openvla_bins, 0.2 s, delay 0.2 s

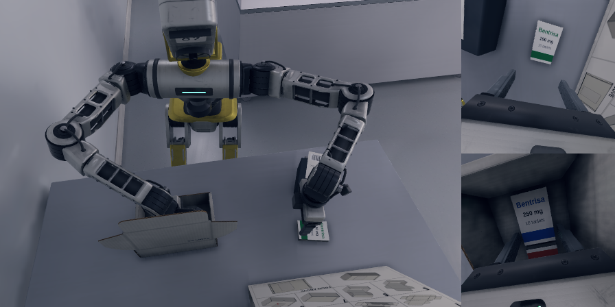R -146 234 891, 19 54 82, 14 81 -56, 73. L 207 181 823, -4 58 82, -3 82 -58, 88. Base. Camera 887, 1 -57 -82

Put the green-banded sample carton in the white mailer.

128 122 120 128 128 128 169 137 140 142 128 129 129 204 128 128 128
